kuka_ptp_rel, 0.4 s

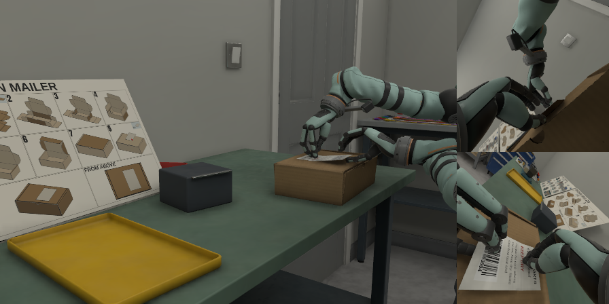R joints 41 29 -33 92 80 -78 5, 505 -69 83, 3 7 -100, 50 86 8, 0, tips 11 41 102, 18 38 104, 2 41 104. L joints 19 -1 -64 89 -55 -86 111, 425 -70 94, 85 3 -53, -53 -5 -85, 17, tips 12 -23 105, 18 -52 106, 4 -52 105. Torso joints 320. Base. Camera 96 916 276, 55 -82 -18, -83 -56 0

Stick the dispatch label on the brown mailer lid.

R: PTP_REL {A1 0.11, A2 -0.06, A3 -0.02, A4 -0.15, A5 0.03, A6 -0.02, A7 -0.01}
R: GRIP(0.6)
L: PTP_REL {A1 -4.07, A2 8.22, A3 -1.02, A4 13.54, A5 2.27, A6 0.81, A7 -5.46}
L: GRIP(14.4)
L: SET_thumb({thumb_x 0.3, thumb_y -1.3, thumb_z -0.4})
